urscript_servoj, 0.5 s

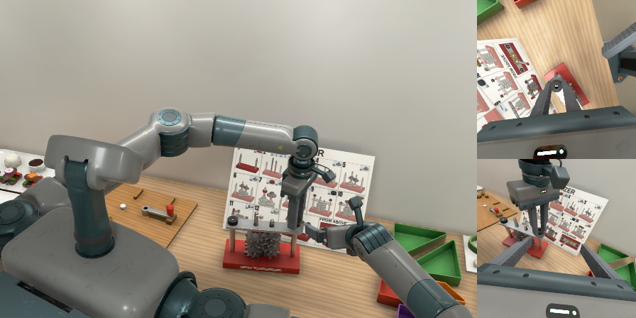R joints 94 77 -97 128 -112 32 -156, 608 -274 228, 65 53 -54, 63 -78 0, 128. L joints 98 -8 -98 60 -79 86 155, 653 -149 159, 0 0 -100, -100 4 0, 28. Torso joints 731. Base. Camera -460 -565 1169, 73 39 -57, 49 -87 2
servoj([1.6329, 1.3392, -1.6882, 2.2365, -1.9475, 0.5601, -2.7254]) # right
rq_move(0) # right
servoj([1.7083, -0.1330, -1.7186, 1.0534, -1.3720, 1.4941, 2.7016]) # left
rq_move(199) # left
set_torso([0.731])
set_base([0.000, 0.000, 0.0000])

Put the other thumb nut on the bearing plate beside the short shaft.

servoj([1.7039, -0.1318, -1.7216, 1.0577, -1.3754, 1.4892, 2.7050]) # left
rq_move(255) # left
set_base([0.000, 0.000, 0.0005])
